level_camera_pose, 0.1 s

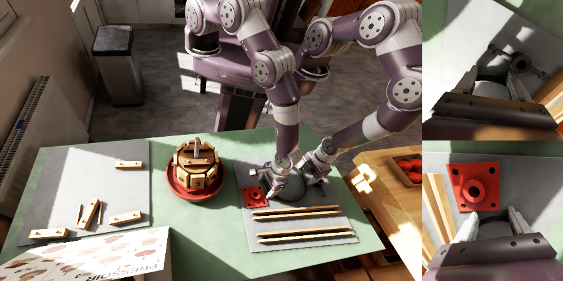R 281 735 341, -1 100 0, -31 0 95, 64. L 457 735 399, 0 100 1, 31 1 -95, 65. Base. Camera 760, 7 80 60, 100 -9 0
R570684335499600500469500595064 L614684350500600501531501405065 B500500500

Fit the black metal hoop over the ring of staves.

R571681336500600500468500595064 L614681349500600500532500405064
